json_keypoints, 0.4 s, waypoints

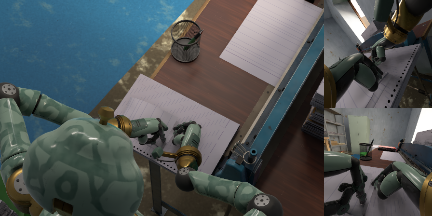R 437 58 29, 24 64 -73, 97 -17 17, 0, tips 18 37 67, 16 31 100, 5 36 62. L 383 75 34, 15 -40 -91, -83 45 -34, 0, tips 18 -37 68, 14 -43 105, 5 -37 63. Camera -34 -206 1309, 35 23 -91, 54 -84 -1
{"right": {"points": [408.2, -19.2, 116.6, 427.8, 59.6, 27.7, 447.2, 56.2, 31.2], "thumb": [18.1, 37.1, 67.3], "index": [16.1, 31.4, 100.3], "middle": [4.9, 36.2, 62.3]}, "left": {"points": [364.4, 122.8, 142.9, 374.5, 79.8, 30.9, 391.1, 70.9, 37.6], "thumb": [17.7, -37.2, 67.5], "index": [14.0, -42.6, 105.4], "middle": [5.2, -36.9, 62.6]}}

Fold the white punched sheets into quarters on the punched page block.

{"right": {"points": [408.2, -18.7, 114.0, 427.7, 59.9, 24.8, 447.1, 56.5, 28.3], "thumb": [18.1, 37.2, 67.4], "index": [15.1, 37.3, 102.4], "middle": [4.9, 36.3, 62.3]}, "left": {"points": [355.7, 122.2, 142.0, 365.4, 79.1, 30.0, 382.0, 70.2, 36.6], "thumb": [17.8, -37.0, 67.2], "index": [14.9, -37.9, 103.4], "middle": [5.1, -37.1, 63.1]}}
